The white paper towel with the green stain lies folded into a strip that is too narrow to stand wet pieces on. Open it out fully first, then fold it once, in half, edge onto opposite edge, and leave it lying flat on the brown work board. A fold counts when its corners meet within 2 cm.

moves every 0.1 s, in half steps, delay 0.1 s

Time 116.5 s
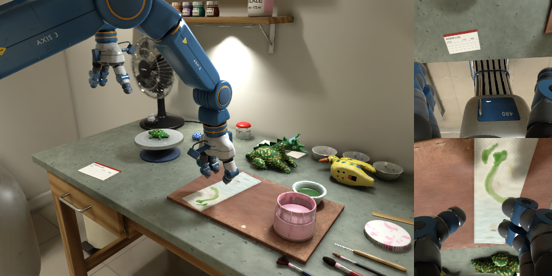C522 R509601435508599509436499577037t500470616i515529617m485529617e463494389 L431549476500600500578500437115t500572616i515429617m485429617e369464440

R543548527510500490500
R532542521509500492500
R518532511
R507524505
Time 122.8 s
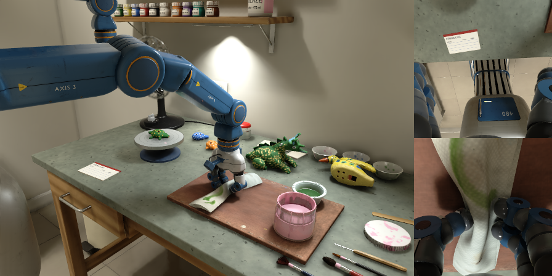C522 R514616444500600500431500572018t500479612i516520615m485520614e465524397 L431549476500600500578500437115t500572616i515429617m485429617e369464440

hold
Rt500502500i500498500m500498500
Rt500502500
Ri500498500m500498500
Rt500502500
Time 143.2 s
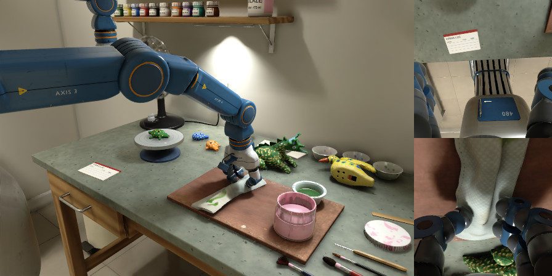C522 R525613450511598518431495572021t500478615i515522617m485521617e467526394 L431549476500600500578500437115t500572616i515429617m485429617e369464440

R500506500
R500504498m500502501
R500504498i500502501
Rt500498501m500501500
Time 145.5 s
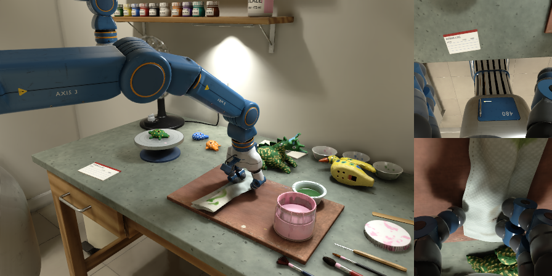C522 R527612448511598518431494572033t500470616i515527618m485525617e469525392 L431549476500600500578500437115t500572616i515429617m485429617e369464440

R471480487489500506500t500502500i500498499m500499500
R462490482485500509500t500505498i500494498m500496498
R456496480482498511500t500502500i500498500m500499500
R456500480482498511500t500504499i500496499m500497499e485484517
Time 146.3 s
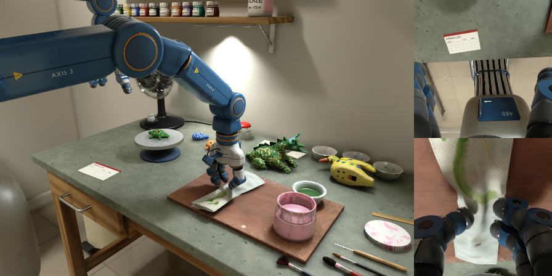C522 R513610442500600500430500572019t500478615i515520616m485520616e465515396 L431549476500600500578500437115t500572616i515429617m485429617e369464440

Ri500502501
hold
Ri499500500m500499500
R502504498m500499500
R502510498502500500500
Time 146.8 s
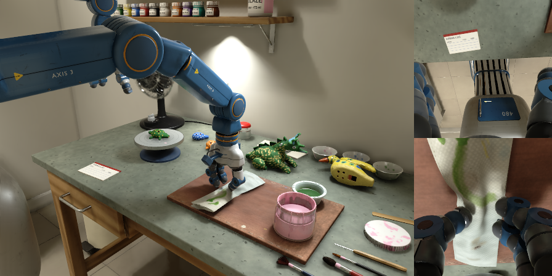C522 R512610441500600500430500572023t500477616i515522617m485522617e465515396 L431549476500600500578500437115t500572616i515429617m485429617e369464440

R500512498
R500512500
R500510500i501500500
R500510500
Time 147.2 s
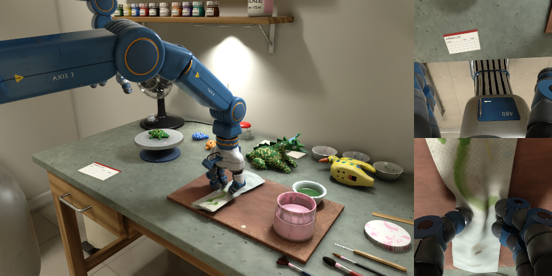C522 R513613441500600501431499572022t500477616i515522617m485521617e466517395 L431549476500600500578500437115t500572616i515429617m485429617e369464440

R500510500
R500508500
R498506500
R498506500500500502500
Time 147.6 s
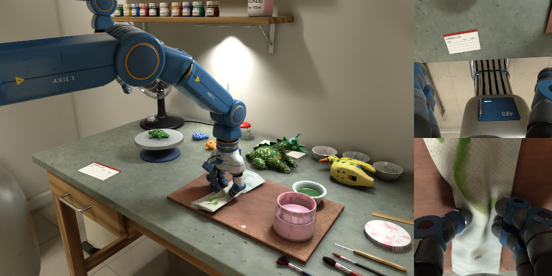C522 R513615441500600501431499572022t500477616i515522617m485521617e466519396 L431549476500600500578500437115t500572616i515429617m485429617e369464440

hold
hold
R500504498t500498500i500501500m500502500
R502504498t500496500i500503500m500504500
R501504496t500495501
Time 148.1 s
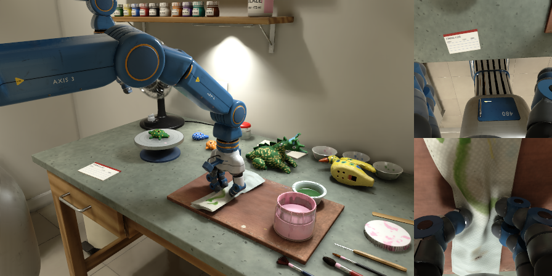C522 R513615441499600501431499572022t500477615i515522617m485521617e466519396 L430549476500600500578500437115t500572616i515429617m485429617e369464440

R503504495t500494501i500503500m500504500
R503504495t500493501i500505500m500505500
R503504495t500492501i499505500m500505500
R503502493t500491501i499507500m500506500
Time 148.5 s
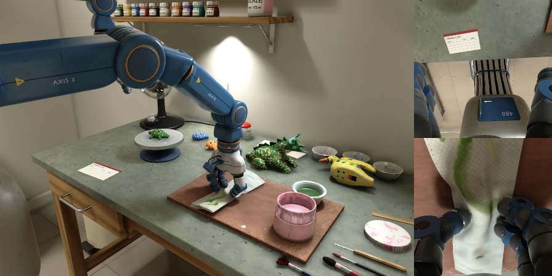C522 R513615441499600501431499572027t500475615i516525617m485525617e466520395 L430549476500600500578500437115t500572616i515429617m485429617e369464440

R503502493t500491502m500506501
hold
Rt500496501i500501500m500501500
Rt500503499i500497499m500497499
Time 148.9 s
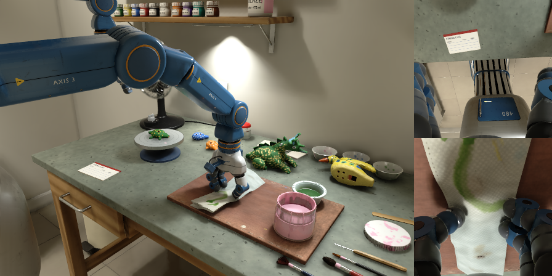C522 R514615440499600501431499572039t500469616i515531617m485530617e466519395 L431549476500600500578500437115t500572616i515429617m485429617e369464440

Rt500508497i500493498m500493498
Rt500512496i500489497m500490497
R500502498500500500500
Rt500506498i500494499
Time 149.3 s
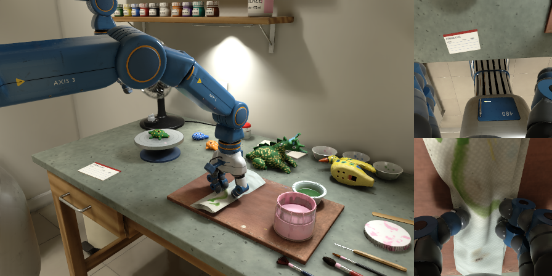C522 R514615440499600501431499572025t500476613i515524615m485524615e466520395 L431549476500600500578500437115t500572616i515429617m485429617e369464440

Rt500501500i500498500m500498500
Rt500498502i500501501m500500501
Ri500502502m500502502
R500494500t500497503i500503502
R498486500t500497502
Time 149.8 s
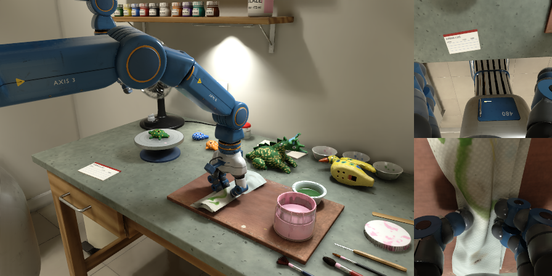C522 R514615440499600501431499572021t500478613i515521615m485521615e466520395 L431549476500600500578500437115t500572616i515429617m485429617e369464440

R498480500
R500478500t500495501i500505501m500505501
R500484500t500494501i500505501m500506501
hold
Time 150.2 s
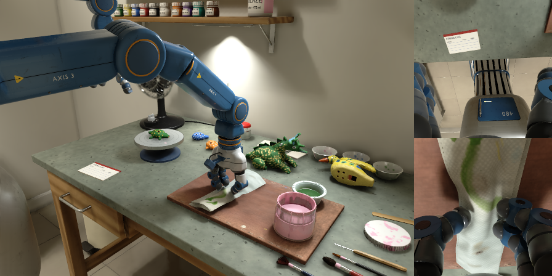C522 R514612440499600501431499572026t500475615i515524617m485523616e466517395 L431549476500600500578500437115t500572616i515429617m485429617e369464440

R498498498
hold
R500498500
R495498505493500493500
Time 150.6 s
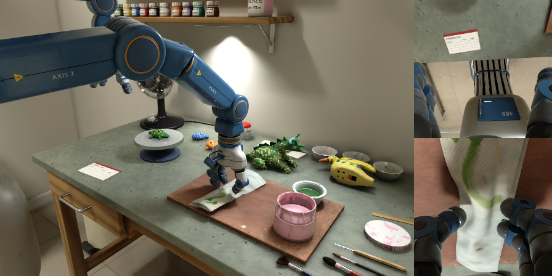C522 R514611440499600501431499572035t500470616i515528617m485528617e466516394 L431549476500600500578500437115t500572616i515429617m485429617e369464440

R486500515480500481500
R484504515480500481500
R491508508
R500512500
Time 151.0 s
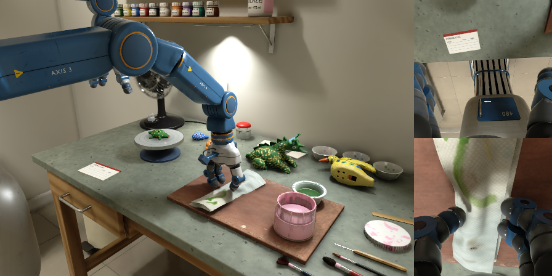C522 R512611442509599491431513571035t500470616i515528617m485528617e461516401 L431549476500600500578500437115t500572616i515429617m485429617e369464440

R504512497
R500510500
R496508501
R498504500
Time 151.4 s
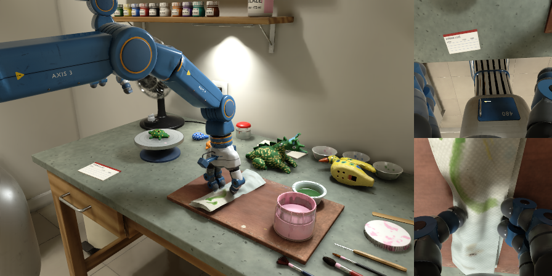C522 R512614442509599490431514571035t500470616i515528617m485528617e461518402 L431549476500600500578500437115t500572616i515429617m485429617e369464440

hold
Ri501501500
Rm500501500
Ri501502500
R500502498
R500504498503500504500
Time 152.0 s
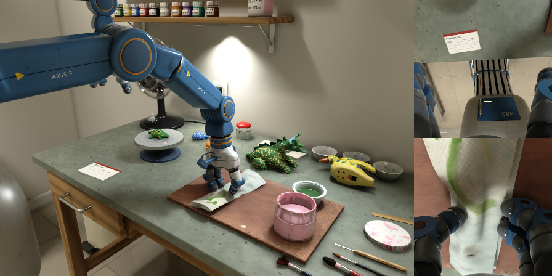C522 R512614442509599490431514571035t500470616i515528617m485528617e461518402 L431549476500600500578500437115t500572616i515429617m485429617e369464440

R501504496507500507500m500501501
R503506495510500510500i501502501
R503508495510500510500t500499500i501503501m500503501
R503506495507500507500t500498500i501504501m499504501
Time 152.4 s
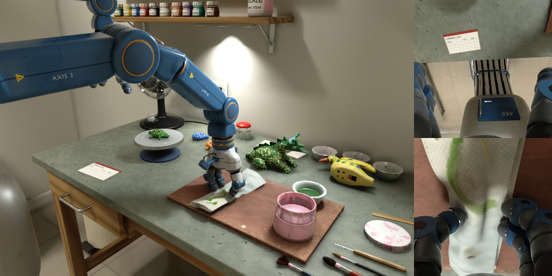C522 R512615442505600495431507572036t500470616i515528617m485528617e463519399 L431549476500600500578500437115t500572616i515429617m485429617e369464440

R503506493t500499500m499503501
R503506493t500496500i501507501m499506501
R505504493500500500500t500499500i501505501m499504501
R505506493t500495500i501509500m499508500
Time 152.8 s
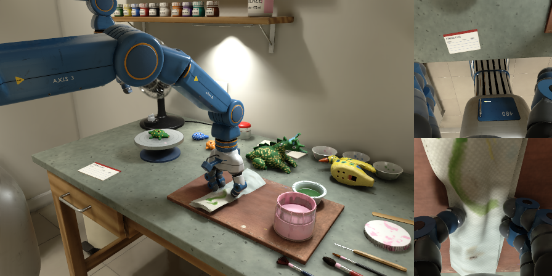C522 R513615441501600499431502572040t500469616i515531617m485531617e465519397 L430549476500600500578500437115t500572616i515429617m485429617e369464440

R505506493t500499500i501505500m499505500
R505506493t500494500i501509500m499509500
R503504493t500498500i501506500m499505500
R503504493t500492500i501509500m498508500
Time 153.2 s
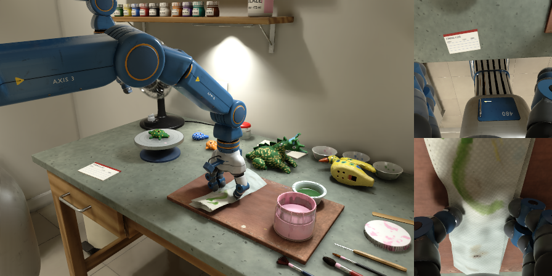C522 R514615440501600499431501572048t500466616i515536617m485537617e466519396 L430549476500600500578500437115t500572616i515429617m485429617e369464440

R503506495t500497500i501506500m499505500
Rt500494500i501509500m499508500
R502504498t500497500i501506500
R501504496t500495500i501509500m498509500
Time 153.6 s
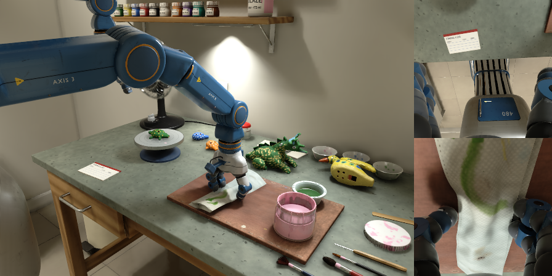C522 R515615439501600499431501572059t500460616i515542617m485541617e466519395 L431549476500600500578500437115t500572616i515429617m485429617e369464440

R501504496500500500500i501508500
hold
hold
hold
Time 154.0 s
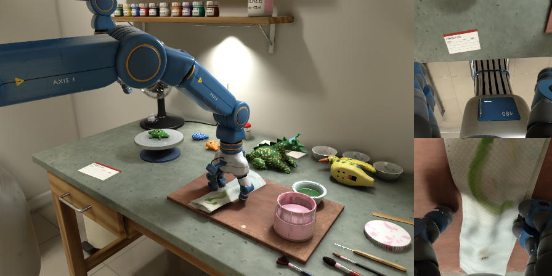C522 R516615438501600500431501572068t500456616i515547617m485547617e467519394 L431549476500600500578500437115t500572616i515429617m485429617e369464440

Ri501502501m499502501
Ri501501501
Ri501500501m499500501
R498500500i501499501
R498492500t500501500i501502501m499502500
R498486500t500506500i500494500m500495500
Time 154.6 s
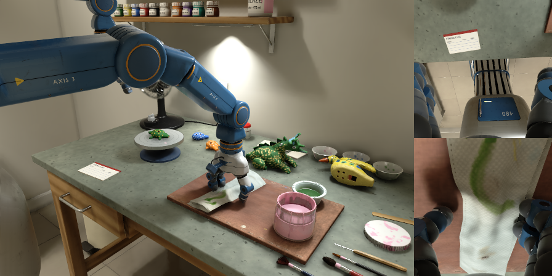C522 R515615438501600500431501572069t500456616i515547618m484547618e467519394 L431549476500600500578500437115t500572616i515429617m485429617e369464440

R500480500t500512500i500489500m501489500
R496484503495500497500m501488500
R491492508490500492500t500505500i500488500m500488500
R488498510490500492500t500502499i500499499m500499499
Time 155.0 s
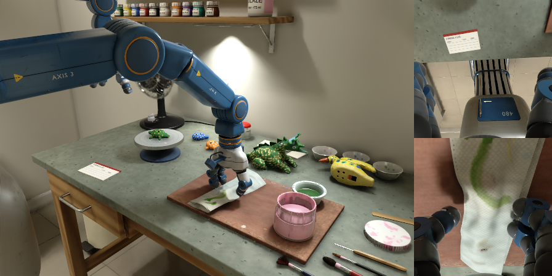C522 R515611439503600497431504572051t500465616i516539618m485539618e466516395 L431549476500600500578500437115t500572616i515429617m485429617e369464440

R490496510t500505499i500497499m500497499
R490496510t500502500i500496500m500497500
R490498510t500501500i500498500m500498500
R491498508t500502500i500497500m500497500
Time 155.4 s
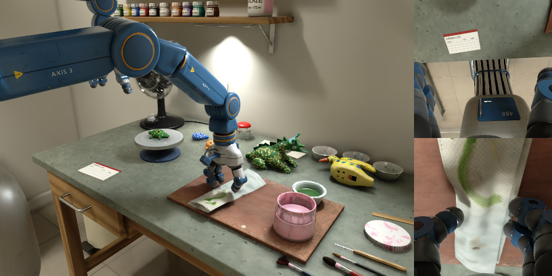C522 R512611441506600494431508572044t500468616i516535617m485535617e463515399 L431549476500600500578500437115t500572616i515429617m485429617e369464440

Rt500499500i500497500
Rt500501500i500498500m500499500
Rt500503499i500497499m500498499
Rt500501500i500499500m500499500
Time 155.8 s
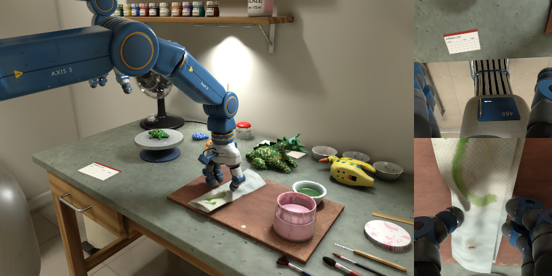C522 R512611442506600494431508572042t500468616i516533617m485533617e462515399 L431549476500600500578500437115t500572616i515429617m485429617e369464440

R500502500i500498500m500498500
R498504500t500501500
R498508498t500501500i500498500m500498500
R498508500i500499500m500499500
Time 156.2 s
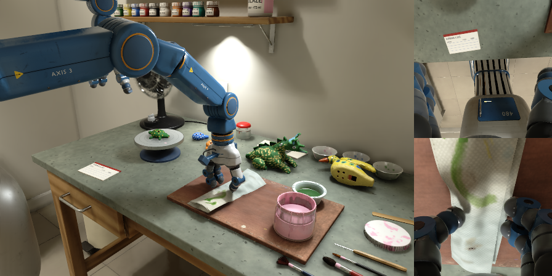C522 R512612442506600494431508572039t500470616i516531617m485532617e462516399 L431549476500600500578500437115t500572616i515429617m485429617e369464440

R500508500500500498500t500503499i500498499m500498499
R500506500t500500501i499500500m500500501
R500504500t500502500i500498500m500498500
R500502500i500498500
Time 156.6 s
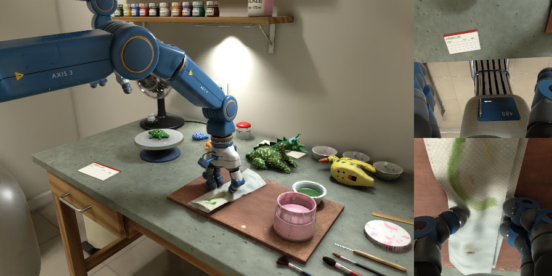C522 R512613442506600494431509572037t500471616i515530617m485531617e462517400 L431549476500600500578500437115t500572616i515429617m485429617e369464440

Rt500501500i500500501m500499500
Rt500498500i500499500m500499500
Rt500498500m500499500
R498500500498500498500
R498502500
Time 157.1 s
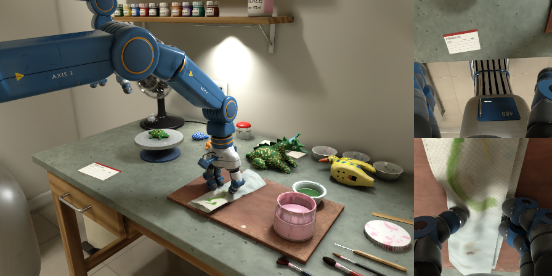C522 R512614442506600494431509572036t500471616i515529617m485529617e462517400 L431549476500600500578500437115t500572616i515429617m485429617e369464440

R500504500
R500504498
R500504498505500503500
R500506498508500509500
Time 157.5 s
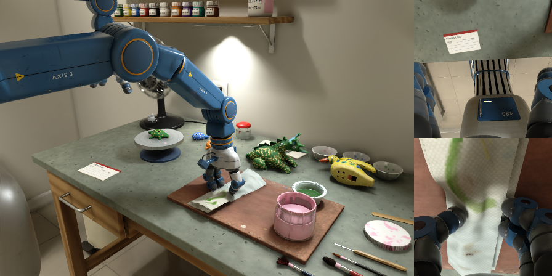C522 R512614442507599493431510572036t500470616i515529617m485529617e462518400 L431549476500600500578500437115t500572616i515429617m485429617e369464440

R502506498508500509500
R502506498508500509500
R500504498507500507500i500501501
R500506498507500505500m500500501
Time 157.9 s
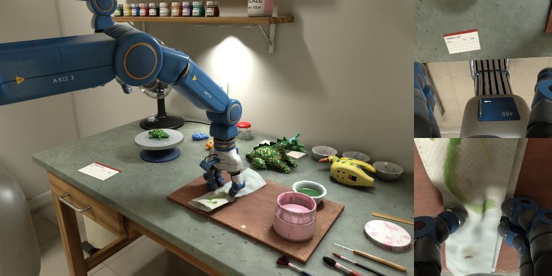C522 R512615442501600499431502572035t500470615i515528617m485528617e465519397 L431549476500600500578500437115t500572616i515429617m485429617e369464440

hold
Rt500499501
hold
hold
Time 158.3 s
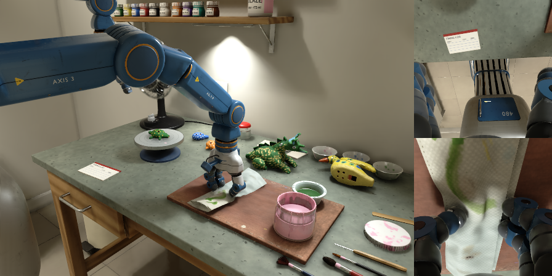C522 R512615442499600501431499572035t500471615i515529618m485529618e466519396 L430549476500600500578500437115t500572616i515429617m485429617e369464440

R500506498t500497502i500501500m500502500
Rt500495502i500502500m500503500
R501508496t500494502i500503500
Ri500502499
R503508493t500490501i500504499m500503499
R505508493t500491501i500501499m500501499
R505508493t500486501i500504500m500504500
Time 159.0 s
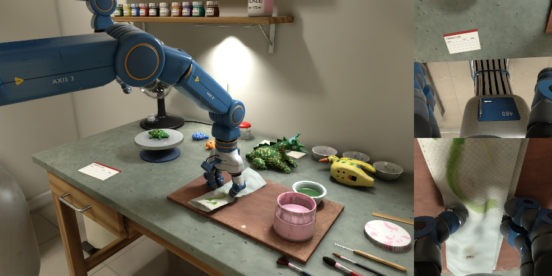C522 R512615442499600501431499572038t500470616i515531617m485531618e466519395 L430549476500600500578500437115t500572616i515429617m485429617e369464440

R505508493t500487501
Rt500487501
Rt500488501m500502500
hold
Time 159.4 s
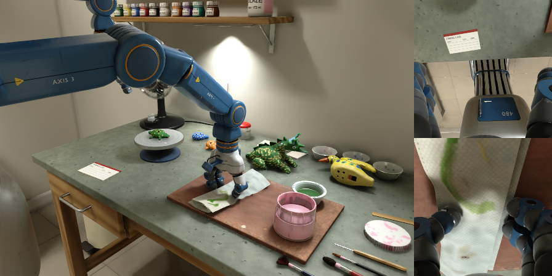C522 R513615442499600502431498572048t500463615i515534617m485534618e466519395 L430549476500600500578500437115t500572616i515429617m485429617e369464440

hold
Rt500493501
R503508493500500502500t500500501i500498500m500497499
R503506493t500506500i500496500m500495499
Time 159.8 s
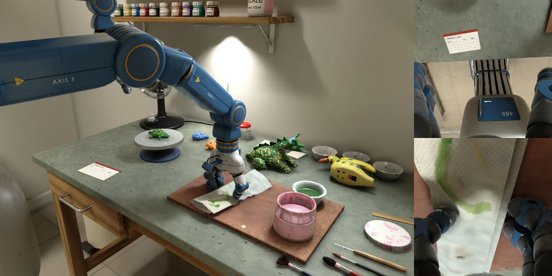C522 R513615442499600501431499572053t500460616i515535617m485535618e466519395 L430549476500600500578500437115t500572616i515429617m485429617e369464440

R501500496498500500500t500509498i500493498m500492498
R499492496498500498500i500494499
R501488496498506498500t500505499m500496499
R509488492498512498500t500501500i500498500m500498500
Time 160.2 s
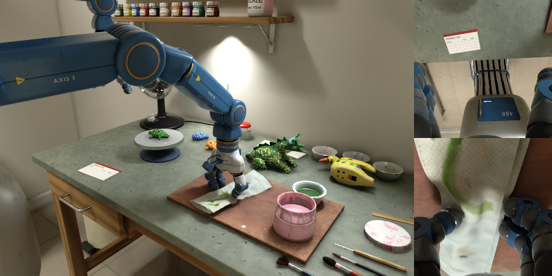C522 R513614441500600500431500572039t500467614i515530616m485529616e466518395 L431549476500600500578500437115t500572616i515429617m485429617e369464440

R507498493498510498500t500499501i500500501m500500501
R503504495t500495502i500507502m500507502
R500508500500502500500i500507501
Rt500496501
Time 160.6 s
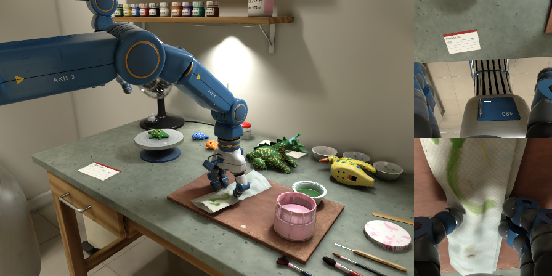C522 R514614440501600498435502576042t500466615i515531617m485530617e466518396 L431549476500600500578500437115t500572616i515429617m485429617e369464440

Rm500504500
hold
hold
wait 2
R500492500t500502500i500499500m500499500
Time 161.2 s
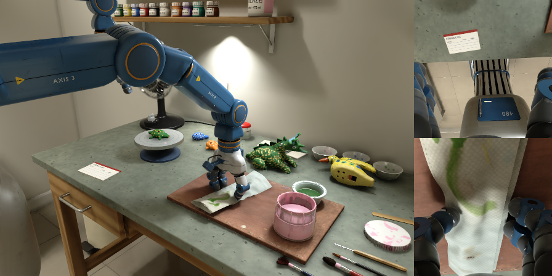C522 R514614440501600499436502577050t500463616i515535617m485536617e466519396 L431549476500600500578500437115t500572616i515429617m485429617e369464440

R500484498t500504499i500497499m500496499
R500482498502500502500t500505500i500495500m500495500
R502486498t500505500m500495500
R504492497502500502500t500504500i500496500m500496500
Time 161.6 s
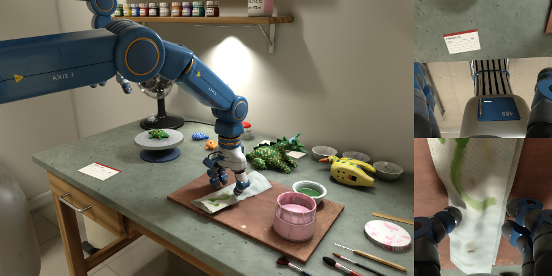C522 R514611439500600499436501577043t500467616i515533617m485533617e466517395 L431549476500600500578500437115t500572616i515429617m485429617e369464440

R502498498502500502500t500505500i500495500m500495500
R502502498t500505500m500495500
Ri500496500
R500502498t500501500i500499500m500499500
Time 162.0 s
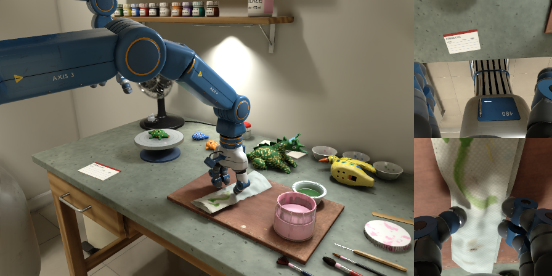C522 R515611439499600501436499577034t500472616i515528617m485528617e467516394 L431549476500600500578500437115t500572616i515429617m485429617e369464440

Rt500504499i500497499m500497499
Rt500501500i499500500m500499500
Rt500503499i500498499m500498499
Rt500501501i500499501m500499501
R502504498t500500501i500501500m500500501
R503508495502500502500t500502499i500498499m500498499
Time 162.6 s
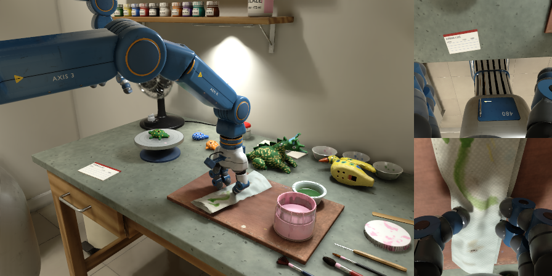C522 R515612439499600500436499577028t500475615i515526617m485525617e467517394 L431549476500600500578500437115t500572616i515429617m485429617e369464440

R502512498t500501500i500499500m500499500
R500510500t500503499i500498500m500497499
R498508500t500505498i500496499m500496499
R500508498t500499500i500500501m500501500
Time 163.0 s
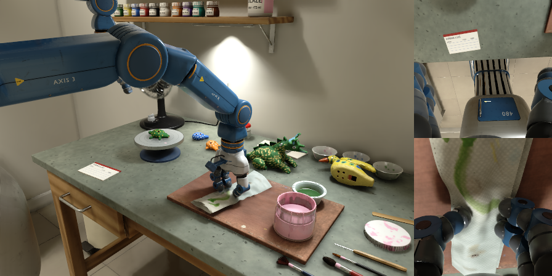C522 R516614439499600502436498577026t500476615i515525617m485524617e467519393 L431549476500600500578500437115t500572616i515429617m485429617e369464440

R500506498t500498501i500499501m500500501
R500504500i500500501m500501501
Rt500496502
hold
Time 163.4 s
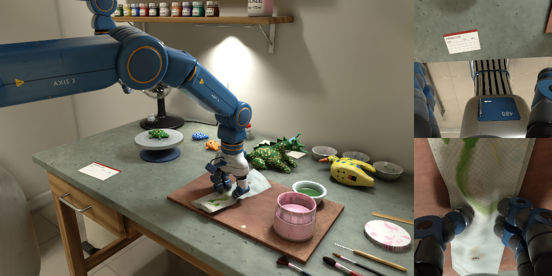C522 R515615439499600502436498577023t500478615i515524617m485524617e467520394 L431549476500600500578500437115t500572616i515429617m485429617e369464440

Rt500496502
R500504498t500495502
hold
Rt500497501
R501504496t500501500i500498499m500498499
R503504495t500504498i500495498m500495498
R503504495t500506497i500494497m500494497
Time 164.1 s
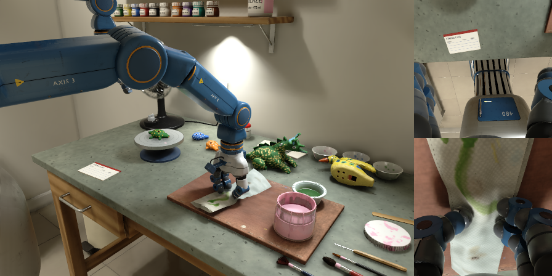C522 R515615439499600501436498577023t500477615i515524617m485523617e467520394 L430549476500600500578500437115t500572616i515429617m485429617e369464440

R503502495t500505498i500495498m500495498
R503502495
hold
R501500496i500498500m500498500
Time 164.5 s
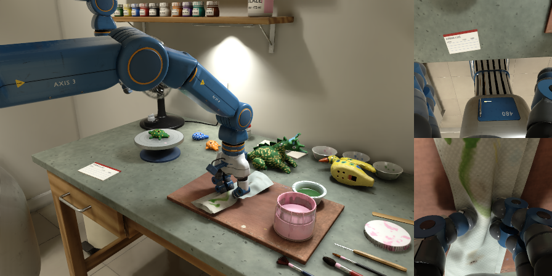C522 R516615438499600501436498577013t500483613i515518615m485518615e468520393 L431549476500600500578500437115t500572616i515429617m485429617e369464440

hold
R502500498t500501500
hold
Rt500501500
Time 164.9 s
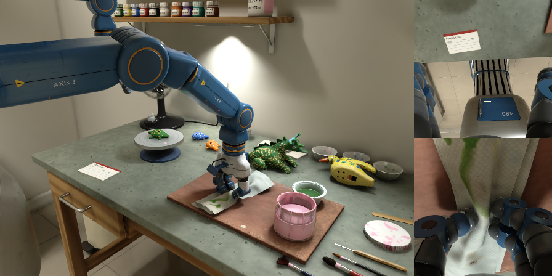C522 R516615437499600502436498577010t500484612i515517615m485517615e468520393 L431549476500600500578500437115t500572616i515429617m485429617e369464440

Ri500498499m500498499
Rt500501500
R498498500i500499500m500499500
R495496505t500498501i500501501m500501501
R493492507t500492503i500506502m500506502
R495488505t500489503i500509502m500509502
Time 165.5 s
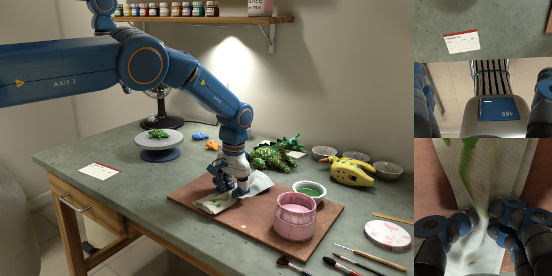C522 R516615438499600501436498577009t500485613i515516615m485516615e468520393 L431549476500600500578500437115t500572616i515429617m485429617e369464440

R496486503498500498500t500491503i500507502m500507502
R496488503497500496500t500491501i500508501m500508501
R496490503497500496500t500495501i500504501m500505501
R498492500498500498500t500493500i500507500m500507500
